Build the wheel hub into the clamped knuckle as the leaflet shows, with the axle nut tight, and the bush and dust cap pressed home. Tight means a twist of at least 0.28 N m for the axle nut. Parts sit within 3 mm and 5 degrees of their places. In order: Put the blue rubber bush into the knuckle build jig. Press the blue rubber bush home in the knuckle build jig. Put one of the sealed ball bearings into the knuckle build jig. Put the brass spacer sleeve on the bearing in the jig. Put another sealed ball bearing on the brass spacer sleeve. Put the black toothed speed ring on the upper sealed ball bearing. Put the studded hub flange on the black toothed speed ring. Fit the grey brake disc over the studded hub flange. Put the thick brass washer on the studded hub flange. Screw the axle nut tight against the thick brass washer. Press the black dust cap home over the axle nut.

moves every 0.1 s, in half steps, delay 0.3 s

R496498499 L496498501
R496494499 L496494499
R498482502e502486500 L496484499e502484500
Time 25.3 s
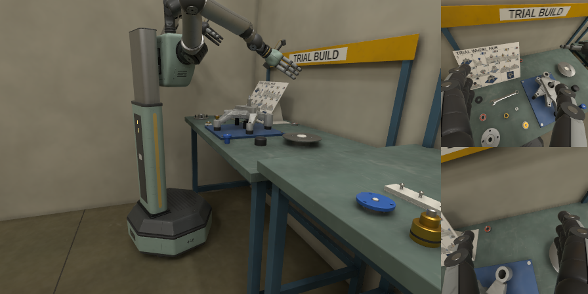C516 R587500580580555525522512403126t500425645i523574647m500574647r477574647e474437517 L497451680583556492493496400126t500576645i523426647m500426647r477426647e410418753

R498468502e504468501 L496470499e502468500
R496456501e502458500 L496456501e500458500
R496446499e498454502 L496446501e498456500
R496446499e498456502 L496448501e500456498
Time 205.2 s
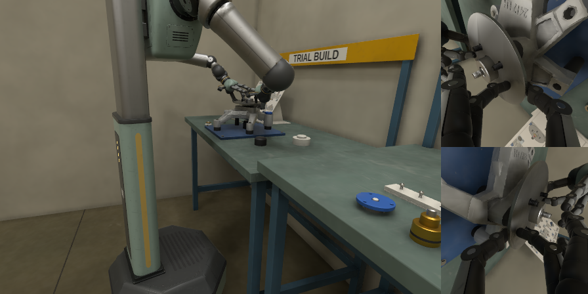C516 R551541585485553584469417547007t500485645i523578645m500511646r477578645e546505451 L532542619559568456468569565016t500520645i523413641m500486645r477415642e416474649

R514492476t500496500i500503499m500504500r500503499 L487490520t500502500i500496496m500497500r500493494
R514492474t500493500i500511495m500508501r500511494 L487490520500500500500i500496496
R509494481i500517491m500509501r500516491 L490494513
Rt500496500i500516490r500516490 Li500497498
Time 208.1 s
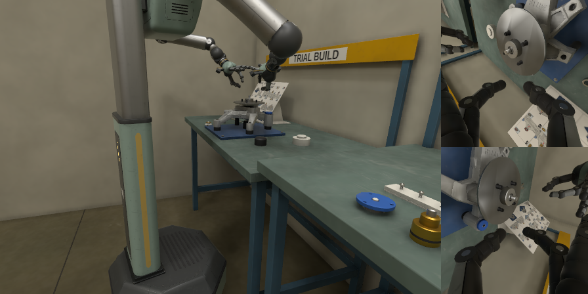C516 R555515579486554583468418548025t500478645i523600631m500521647r477602629e547479446 L529515624558569457467568566026t500523645i523397629m500479647r477397629e414447650

R498494498
hold
hold
hold
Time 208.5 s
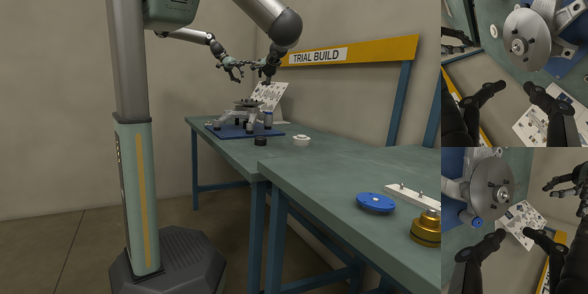C516 R555510579486554583469418548025t500478645i523600631m500521647r477602629e547473446 L529510624558569457467568566026t500523645i523397629m500479647r477397629e414441650

hold
Lt500502501m500498501
Lt500515504m500485504
Lt500530505m500466504
Lt500544501m500455500
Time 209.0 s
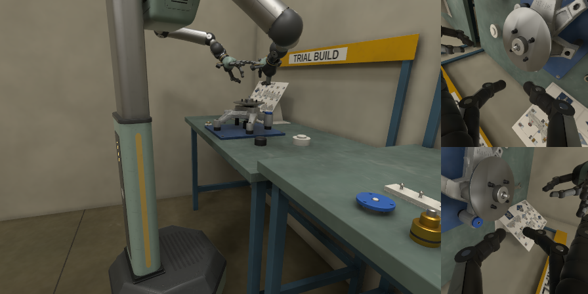C516 R555510579486554583468418548025t500478645i523600631m500521647r477602629e547473447 L529510624558569457467568566027t500523645i523397629m500479647r477397629e414441650

Lt500541496m500462496
Lt500527495m500477495
Lt500515495
hold
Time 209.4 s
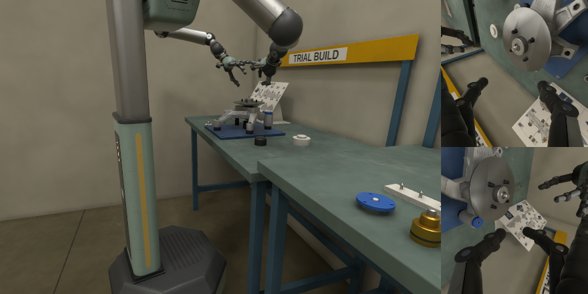C516 R555510579486554583468418548025t500478645i523600631m500521647r477602629e547473447 L529510624558569457467568566107t500561650i523397629m500436650r477397629e414441650

hold
R503496490504506503500 L511498508501490496500t500499499m500503500
R511494481507512507500 L525498522499476492500t500494500m500507500
R516490472509516511500 L541498538498462486500t500491500m500510500
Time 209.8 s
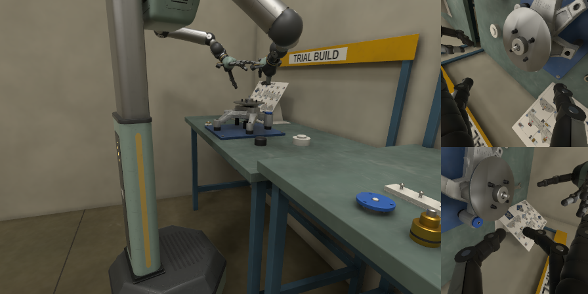C516 R555510579486554583468418548025t500478645i523600631m500521647r477602629e547473447 L529510624558569457467568566126t500574645i523397629m500426647r477397629e414441650

R523488465512522516500 L555498552499452482500t500490500m500510500
R526488461514526518500 L562502563499446480500t500490500m500510500
R528488461516526518500 L559504567497442479500t500492500m500511500
R528486461516526518500 L541508554491438481500t500494500m500511500
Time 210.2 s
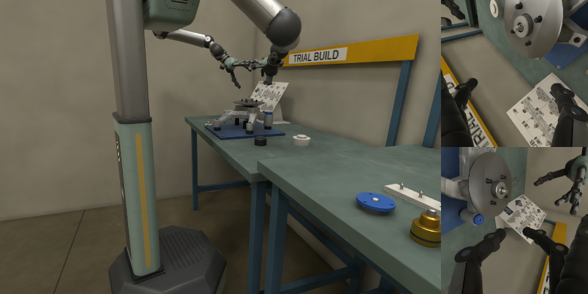C516 R558508575492548588481413545025t500478645i523600631m500521647r477602629e543474439 L538510633573563473458572555111t500566645i523397629m500437647r477397629e412444648

R528486459516528518500 L518508541486434484500t500494500m500511500
R526486461516528518500 L498512530482432485500t500494499m500511498
R526488461516526518500 L487516522480432485500t500493499m500511493e499546476
R526488461516526518500 L470530512475434490500t500492499m500511489
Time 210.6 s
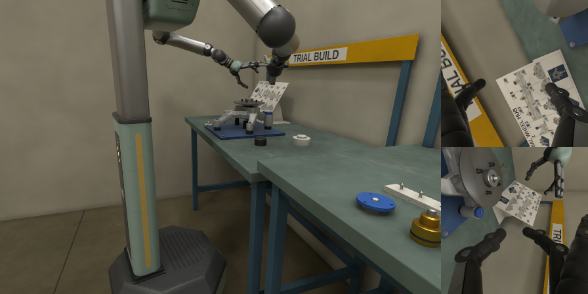C516 R565505567504537593502407537025t500478645i523600631m500521647r477602629e536476428 L548512646585552506448581529090t500558646i523397629m500450647r477397629e413453645

R528488461516528518500 L456538498468436496500t500491499m500510486
R525486463516528518500 L442542480466438499500t500491496m500510490
R525486463516528518500 L435542463465444503500t500490493m500504495
R526486461516528518500 L433538444465450507500t500491490m500503498
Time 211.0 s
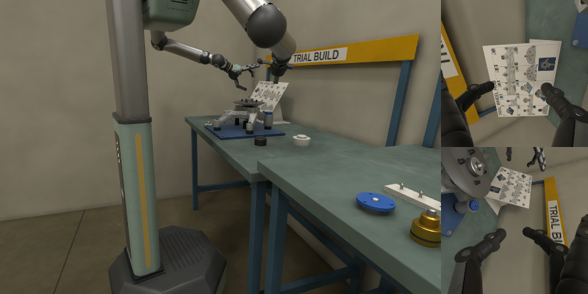C516 R571503559518528594521405524025t500478645i523600631m500521647r477602629e528477421 L542518650578551536450585487067t500550645i523397629m500465636r477397629e411462640

R526488461516526518500 L435530430464454509500t500490487
R525488463516526518500 L438510423466456513500t500491490
R525486465514528518500 L442488425468458516500t500495499i500501501m500504499r500501501
R523486467514526516500e475504490 L446464464476458513500t500505504i500500499m500501500r500500501
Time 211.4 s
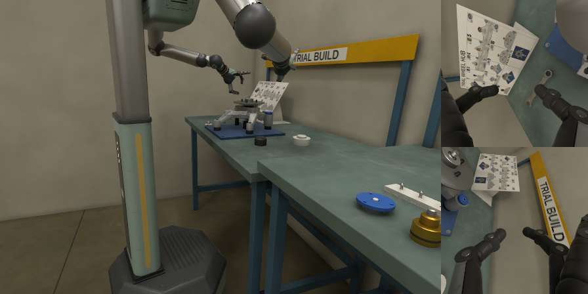C516 R577500551534521592538408507025t500478645i523600631m500521647r477602629e520478415 L528526639559566547459574448049t500537635i523397629m500470631r477397629e408470633

R521488469512522516500e479504491 L448452509482460512500t500502500i500500499
R523488469512522516500e477508495 L448454541486460510500t500498497i500499499
R525488467514526516500e474512498 L443468563491460509500t500498498i500499500m500503499
R525486467516528518500 L439480576489462509500t500495499i500502502m500509497r500502502
